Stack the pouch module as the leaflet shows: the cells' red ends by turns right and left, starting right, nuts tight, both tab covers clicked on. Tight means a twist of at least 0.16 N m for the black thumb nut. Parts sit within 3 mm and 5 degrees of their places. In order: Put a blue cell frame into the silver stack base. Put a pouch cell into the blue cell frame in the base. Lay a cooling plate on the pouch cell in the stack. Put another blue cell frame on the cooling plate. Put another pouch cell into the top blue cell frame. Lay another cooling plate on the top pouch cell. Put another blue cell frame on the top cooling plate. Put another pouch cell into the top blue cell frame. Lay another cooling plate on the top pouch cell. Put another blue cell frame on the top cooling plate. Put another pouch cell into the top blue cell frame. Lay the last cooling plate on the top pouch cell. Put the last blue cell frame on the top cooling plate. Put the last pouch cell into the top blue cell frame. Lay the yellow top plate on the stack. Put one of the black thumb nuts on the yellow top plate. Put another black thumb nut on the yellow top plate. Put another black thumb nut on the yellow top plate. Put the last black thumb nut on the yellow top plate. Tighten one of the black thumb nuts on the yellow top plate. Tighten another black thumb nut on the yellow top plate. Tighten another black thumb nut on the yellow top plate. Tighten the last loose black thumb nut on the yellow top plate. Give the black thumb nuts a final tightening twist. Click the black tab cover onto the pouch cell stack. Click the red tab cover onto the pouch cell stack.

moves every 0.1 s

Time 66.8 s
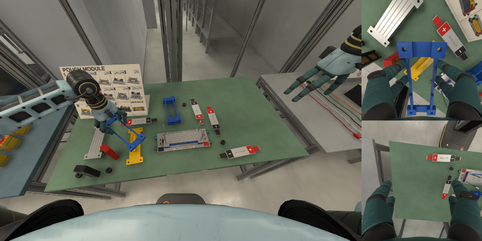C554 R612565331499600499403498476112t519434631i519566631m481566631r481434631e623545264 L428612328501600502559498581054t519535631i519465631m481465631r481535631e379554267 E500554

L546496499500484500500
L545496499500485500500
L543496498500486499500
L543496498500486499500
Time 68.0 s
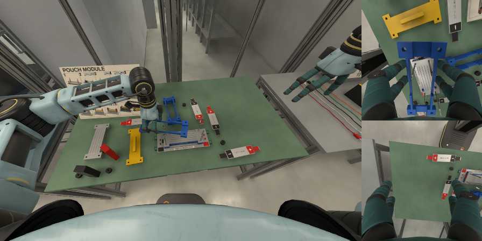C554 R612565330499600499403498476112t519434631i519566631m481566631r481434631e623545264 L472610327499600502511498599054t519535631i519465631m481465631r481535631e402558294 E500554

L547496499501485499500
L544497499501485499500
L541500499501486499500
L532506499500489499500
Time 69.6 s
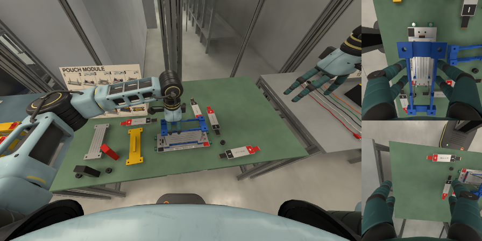C554 R612565330498600499403498476112t519434631i519566631m481566631r481434631e622545264 L491613326499600502488498599054t519535631i519465631m481465631r481535631e420561302 E500554

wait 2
L498500499
L497501499500500499500
L497503499500500498500
L497504499
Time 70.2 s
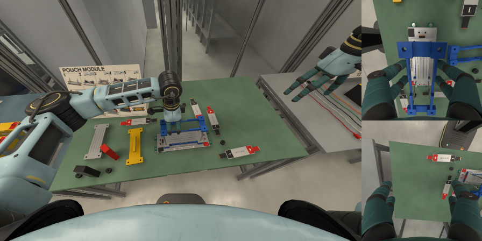C554 R612565330498600499403498476112t519434631i519566631m481566631r481434631e622545264 L490613326499600502488498599054t519535631i519465631m481465631r481535631e419561302 E500554

L497505499
L498506499
L499505499
L499505499
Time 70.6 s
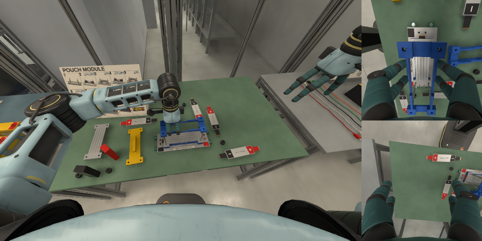C554 R612565330498600499403498476112t519434631i519566631m481566631r481434631e622545264 L490615327500600502488498599054t519535631i519465631m481465631r481535631e418562302 E500554

L499505499
L499506499501500500500
L500506499502500501500
L500506498503500501500
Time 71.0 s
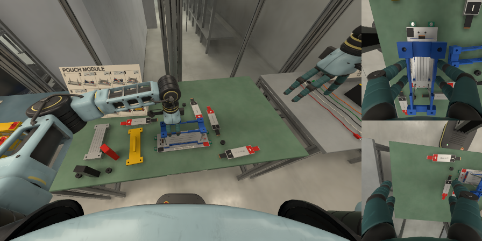C554 R612565330498600499403498476112t519434631i519566631m481566631r481434631e622545264 L490617327500600503488497599054t519535631i519465631m481465631r481535631e418563301 E500554

L500506498503500501500
L500507498502500501500
L499507499
L499507499
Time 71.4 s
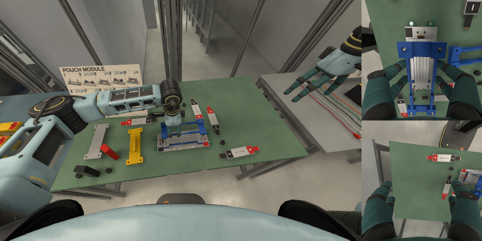C554 R612565330498600499403498476112t519434631i519566631m481566631r481434631e622545264 L490619327498600505488495599054t519535631i519465631m481465631r481535631e419564302 E500554

L499507499
L499507499
L498506499
L498504499
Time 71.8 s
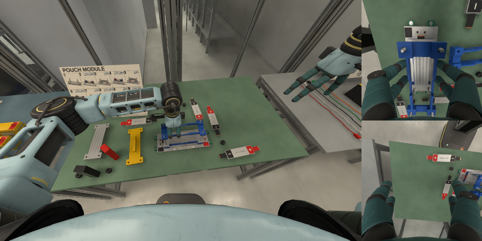C554 R612565330498600499403498476112t519434631i519566631m481566631r481434631e622545264 L490622327498600505488495599054t519535631i519465631m481465631r481535631e419565301 E500554

hold
L499501499
hold
hold
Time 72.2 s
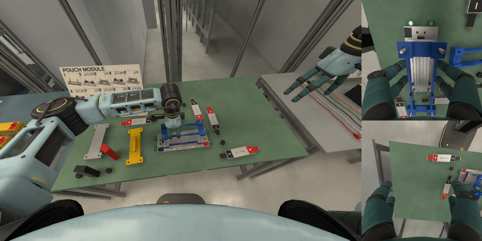C554 R612565330498600499403498476112t519434631i519566631m481566631r481434631e622545264 L490623327498600505488495599054t519535631i519465631m481465631r481535631e419565301 E500554

Lt500488499r500479496
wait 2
L499511500498500499500
L499523500497500498500
L499532501497500498500
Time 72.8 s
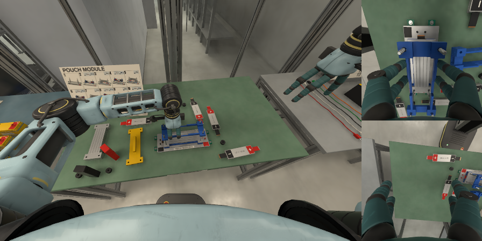C554 R612565330498600499403498476112t519434631i519566631m481566631r481434631e622545264 L490626327499600504488496599054t519535631i519465631m481465631r481535631e419566301 E500554

L499534500
L498534500
L498533500
L498526500
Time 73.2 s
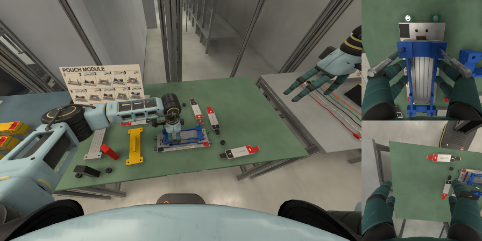C554 R612565330498600499403498476112t519434631i519566631m481566631r481434631e622545264 L490637327500600502488498599054t519535631i519465631m481465631r481535631e420571300 E500554

L498517499t500491499i500516497m500516497r500484497
L498509499t500497500i500506500m500506500r500495500
Lt500501500i500499500m500499500r500501500
Lt500503500i500497500m500497500r500503500
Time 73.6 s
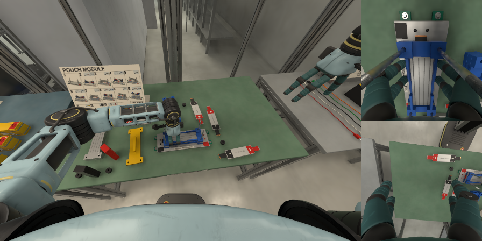C554 R612565331498600499403498476112t519434631i519566631m481566631r481434631e622545264 L490641327500600502488498599056t519536631i519463631m481463631r481536631e420573299 E500554

Lt500505500i500496500m500496500r500505500
Lt500508500i500493500m500493500r500508500
Lt500505500i500495500m500495500r500506500
Lr500503500
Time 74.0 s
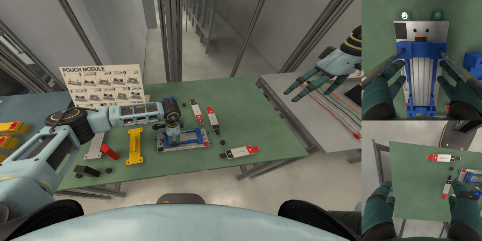C554 R612565330498600499403498476112t519434631i519566631m481566631r481434631e622545264 L490642327500600502488498599069t519543631i519458631m481458631r481542631e420573299 E500554

L500497499
L500489498
L500478498
L499462498
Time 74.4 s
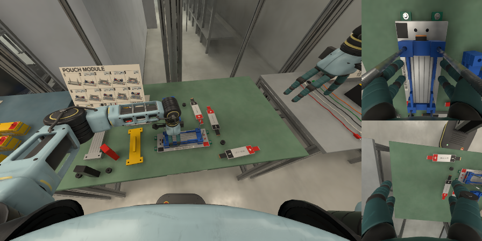C554 R612565330498600499403498476112t519434631i519566631m481566631r481434631e622545264 L490639327500600502488498599070t519543631i519457631m481457631r481543631e420572299 E500554

L498448499
L497437500
L495435501t500495500i500505500m500505500r500495500
L490444504t500496500i500506500r500494500
